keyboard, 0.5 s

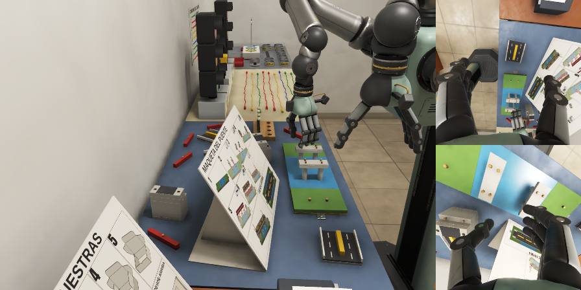R 252 489 1078, 0 100 0, 43 0 -90, 52, tips 0 -36 145, 23 34 147, 0 34 147, -23 34 147. L 320 326 685, 0 100 0, -100 0 7, 126, tips 0 76 145, 23 -74 147, 0 -74 147, -23 -74 147. Base. Camera 636, -1 43 90, 100 3 0

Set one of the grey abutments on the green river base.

R> a30 w36 q19
